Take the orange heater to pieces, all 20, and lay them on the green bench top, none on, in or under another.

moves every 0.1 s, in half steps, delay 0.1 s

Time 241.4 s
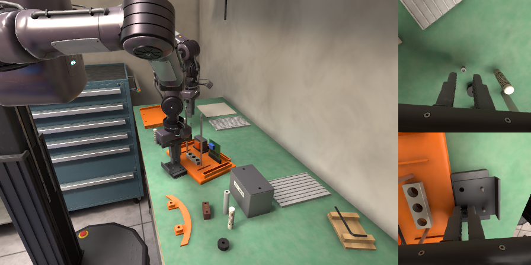C527 R480620428500600500428500430008e476504370 L491611511500600500465500406024e434505543

R499498498500476500500
hold
R499498498500508500500
R499498498500550500500
R498500497500596500500e501528482
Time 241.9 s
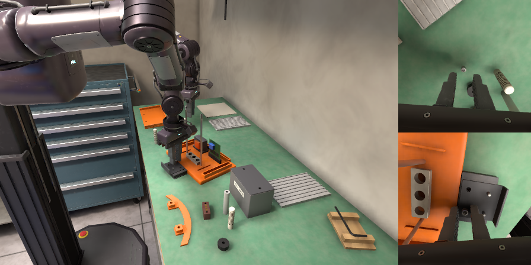C527 R480619428500600500425499434017e476505369 L491611512500600500465500406024e434505543

R498500497500614500500
R499500498499618498500e500534483
R499500498499618498500
R499498498500616500500e498532487
R499498498500618500500
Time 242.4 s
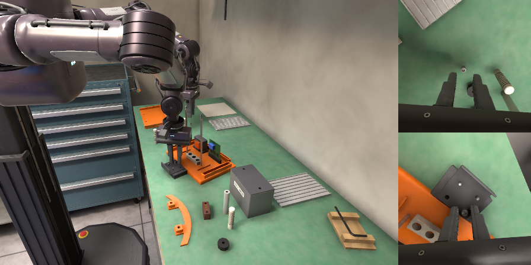C527 R480619428500600500407500537017e476514364 L491611512500600500465500406024e434505543

R498500497500618500500e497526490
R496500498500618500500
R499498498500610500483 L499496498
R499498498500568500500
hold
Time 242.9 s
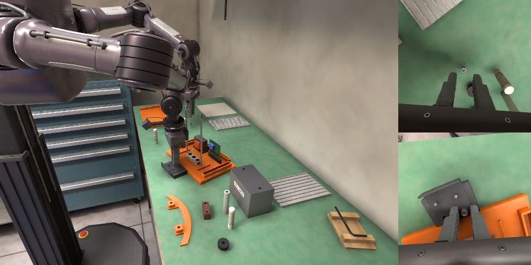C527 R480619428499600500478500598017e474521361 L491611511500600500465500406024e434505543

hold
R497500500
hold
R497500500500492500500
R497500500500450500500e503486508
